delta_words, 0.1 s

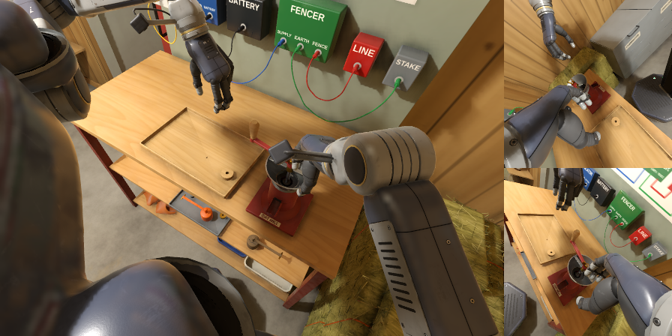R 115 405 275, -11 99 0, 2 0 100, 45, tips 15 17 125, 21 77 125, 4 77 125, -12 77 122, -27 79 110. L -85 395 493, -7 99 8, -73 -11 68, 55, tips 15 -11 124, 24 -82 125, 6 -81 125, -10 -40 66, -22 -39 60. Base. Camera 732, 4 81 59, 100 -5 0

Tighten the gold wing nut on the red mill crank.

R left 1 up 1t500500500m500500499r500500500l500500500 L left 1 away 1 close 1t501500500i500501500m500500500r500500500l500500500 B500500500
